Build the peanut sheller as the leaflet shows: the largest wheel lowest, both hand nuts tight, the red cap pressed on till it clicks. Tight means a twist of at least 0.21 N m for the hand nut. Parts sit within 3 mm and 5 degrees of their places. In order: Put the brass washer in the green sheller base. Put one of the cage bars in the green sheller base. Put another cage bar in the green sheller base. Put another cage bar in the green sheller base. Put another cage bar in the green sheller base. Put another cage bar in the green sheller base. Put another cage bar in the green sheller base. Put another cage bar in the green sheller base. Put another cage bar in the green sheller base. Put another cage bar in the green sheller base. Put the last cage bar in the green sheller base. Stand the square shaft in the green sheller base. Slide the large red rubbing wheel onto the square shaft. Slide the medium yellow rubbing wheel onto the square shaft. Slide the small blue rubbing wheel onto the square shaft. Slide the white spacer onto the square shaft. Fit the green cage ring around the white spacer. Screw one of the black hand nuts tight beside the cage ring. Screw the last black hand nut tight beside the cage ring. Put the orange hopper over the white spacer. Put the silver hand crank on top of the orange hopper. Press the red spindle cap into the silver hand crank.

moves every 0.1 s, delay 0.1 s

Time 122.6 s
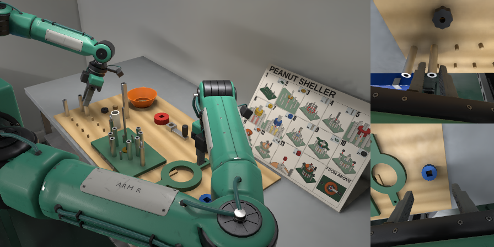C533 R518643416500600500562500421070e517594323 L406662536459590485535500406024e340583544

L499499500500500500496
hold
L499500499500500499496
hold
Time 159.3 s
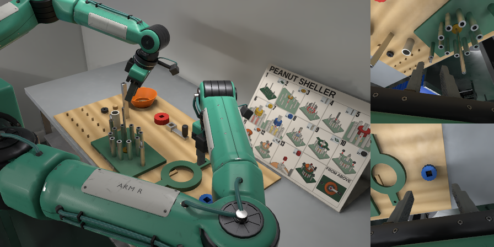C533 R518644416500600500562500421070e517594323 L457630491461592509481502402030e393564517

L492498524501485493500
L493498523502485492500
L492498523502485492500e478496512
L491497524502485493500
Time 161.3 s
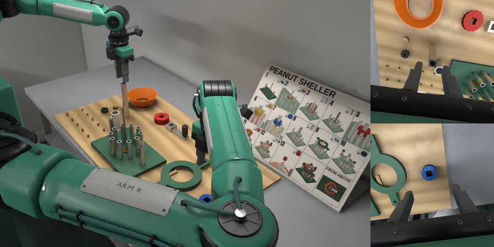C533 R518644416500600500562500421070e517594323 L445635532500600500562500421036e353566538

L499503500
hold
hold
L498500500500500500503
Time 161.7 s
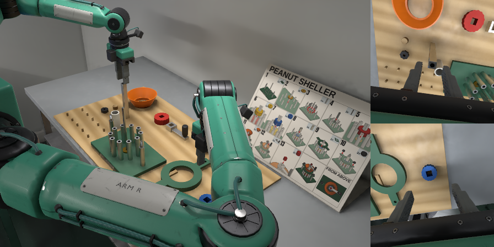C533 R518644416500600500562500421070e517594323 L446636532500600500562500421036e353566538

L498503500
L499506501500500499495
L499507501
L499507500500500500494e504502499
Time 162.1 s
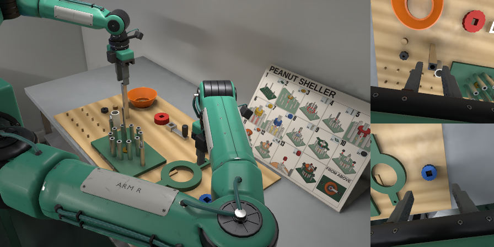C533 R518644416500600500562500421070e517594323 L446638532500600500562500421034e353567539

L499510500
L500511500
L499514500
L499515500
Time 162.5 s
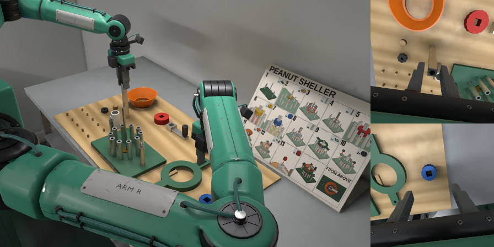C533 R518643416500600500562500421070e517594323 L446643532500600500562500421028e354569539

L499514500
L499512500
L498509500
L499505501
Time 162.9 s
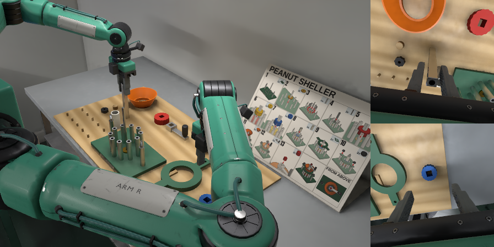C533 R518644416500600500562500421070e517594323 L446649532500600500562500421028e355572539

L499503501
L499504500
L498504499e503500500
L498504499
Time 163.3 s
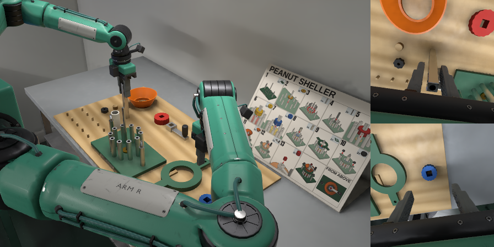C533 R518643416500600500562500421070e517594323 L446651532500600500562500421028e356573540

hold
hold
L499499500500500500494
hold
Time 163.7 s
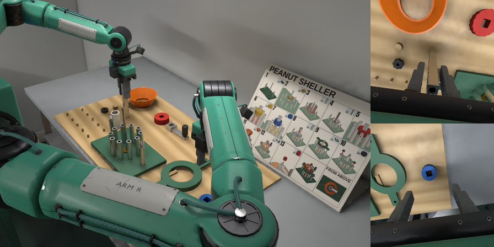C533 R518644416500600500562500421070e517594323 L446652532500600500562500421028e356573540

L499499499500500500494
L498499499500500500494
L498499500500500500494
L499499500500500499494
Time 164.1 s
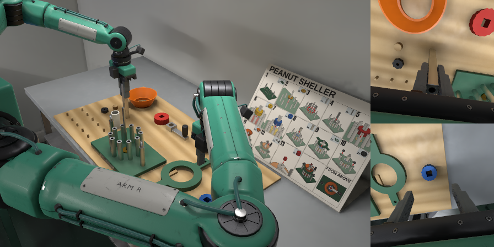C533 R518644416500600500562500421070e517594323 L446652532500600500562500421016e356573540

L499499500
L499499500500500500500
hold
hold
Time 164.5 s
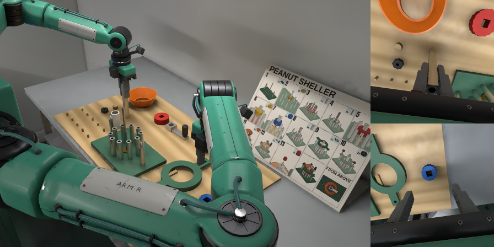C533 R518643416500600500562500421070e517594323 L446652532500600500562500421016e356573540

L498499500
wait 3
L498499500
hold
hold
L498491500
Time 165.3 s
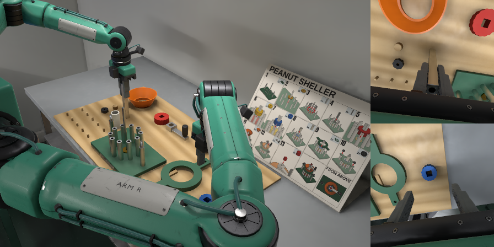C533 R518644416500600500562500421070e517594323 L446652532500600500562500421016e356573540

L498482500
L498471500
L498464500e498484496
L498459500
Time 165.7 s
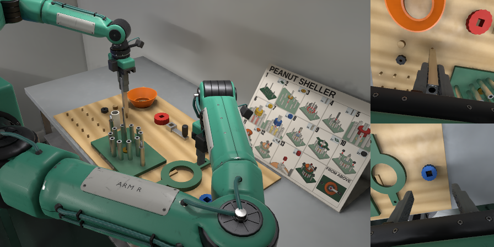C533 R518644416500600500562500421070e517594322 L446646532500600500562500421016e354571539

L498459499
L499461497
L499463494e501483494
L501464488
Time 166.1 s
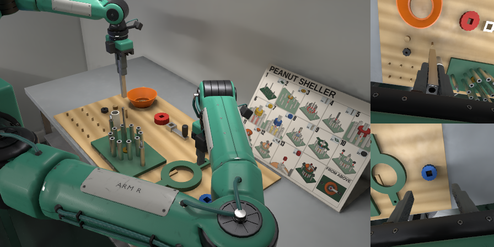C533 R518643416500600500562500421070e517594323 L445629532500600500562500421016e353563538

L502466483
L503469479
L503470476e508484491
L503470474
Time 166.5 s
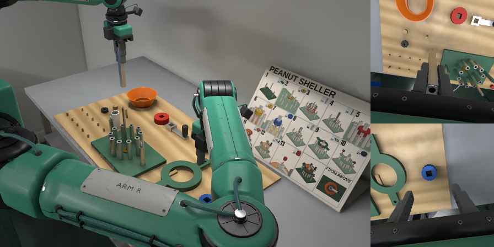C533 R518644416500600500562500421070e517594323 L447613524500600500562500421016e354556535

L503470474
L503475472
L502481470
L502489467e510489491
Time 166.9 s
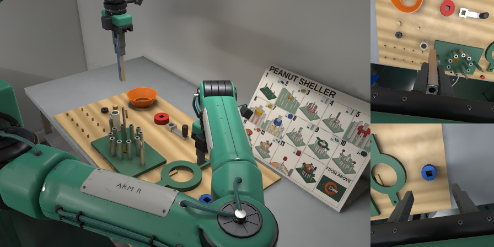C533 R518643416500600500562500421070e517594323 L449603514500600500562500421016e357549531

L502494465
L503497463
L505497462
L506497463e518492489
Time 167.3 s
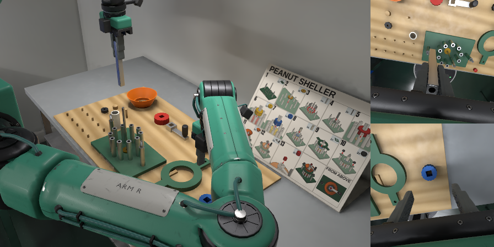C533 R518643416500600500562500421070e517594323 L451600497500600500562500421016e361545527

L506498463
L504499463
L503501465
L501503476
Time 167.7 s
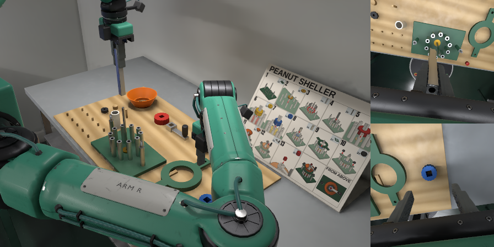C533 R518644416500600500562500421070e517594323 L453600481500600500562501421016e369542522

L500505487
L498505495e503500498
L498504498
L498502499
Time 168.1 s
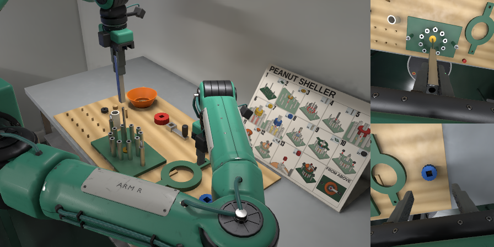C533 R518644416500600500562500421070e517594323 L454602476500600500562500421016e372541520

hold
L499501500
L499502500
L498502500
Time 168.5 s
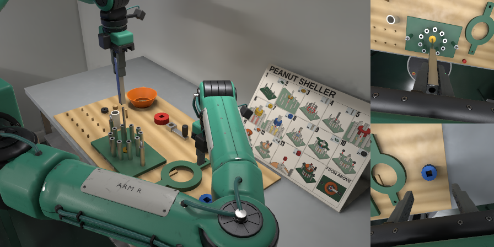C533 R518643416500600500562500421070e517594323 L454604475500600500562500421016e372541520

L498501499
L498501500
L498501500
hold
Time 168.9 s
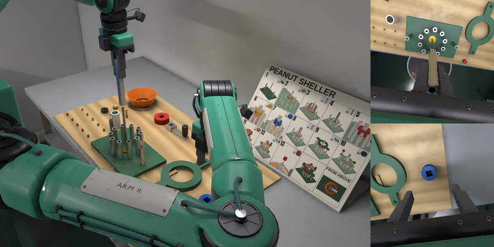C533 R518644416500600500562500421070e517594323 L454605475500600500562500421016e372542520

hold
L498499500
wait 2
L499499500
L499500499
hold
L498500499
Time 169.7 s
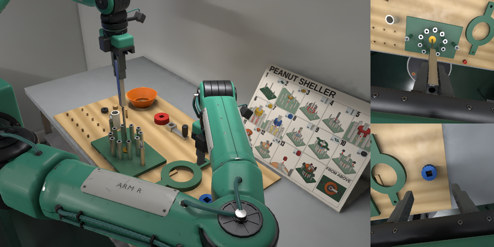C533 R518644416500600500562500421070e517594323 L454605475500600500562500421016e373542520

L498500500
L498501500
L498501499
L498501499
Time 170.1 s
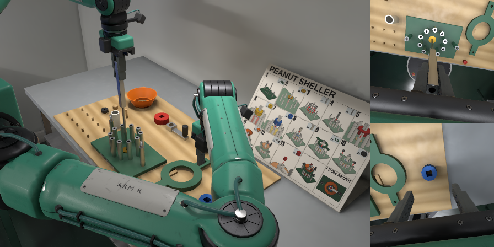C533 R518644416500600500562500421070e517594323 L454606475500600500562500421016e373543520

hold
L499500500
L499501500
hold
